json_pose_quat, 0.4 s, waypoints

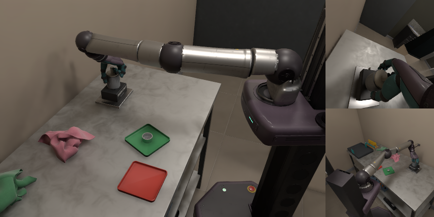R 650 -297 109, 1 -1 -100, -73 -68 0, 66, tips 15 6 124, 24 87 125, 6 88 126, -10 40 66, -21 39 60. Base. Camera 483 784 766, -4 -79 -61, -100 4 2
{"arm": {"position": [0.650, -0.297, 0.109], "rotation": [0.001, 0.916, -0.400, 0.005], "gripper": 0.066, "thumb": [0.015, 0.006, 0.124], "index": [0.024, 0.087, 0.125], "middle": [0.006, 0.088, 0.126], "ring": [-0.010, 0.040, 0.066], "little": [-0.021, 0.039, 0.060]}, "base": [0.000, 0.000, 0.000]}

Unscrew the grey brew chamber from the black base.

{"arm": {"position": [0.649, -0.295, 0.108], "rotation": [-0.001, 0.912, -0.410, 0.001], "gripper": 0.065, "thumb": [0.015, 0.008, 0.124], "index": [0.024, 0.086, 0.125], "middle": [0.006, 0.087, 0.126], "little": [-0.021, 0.039, 0.059]}}
